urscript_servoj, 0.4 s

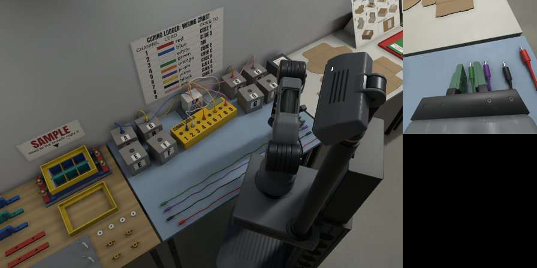R joints 81 56 123 -133 59 -1, 11 -450 28, -52 -69 -50, -80 60 0, 19. Torso joints 549. Base. Camera 79 667 1242, 24 -57 -78, -94 -34 -4
servoj([1.4163, 0.9778, 2.1387, -2.3279, 1.0299, -0.0229])
rq_move(205)
set_torso([0.549])
set_base([0.000, 0.000, 0.0000])

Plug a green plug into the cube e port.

servoj([1.4163, 0.9919, 2.1317, -2.3314, 1.0352, -0.0170])
set_base([0.000, 0.000, -0.0003])
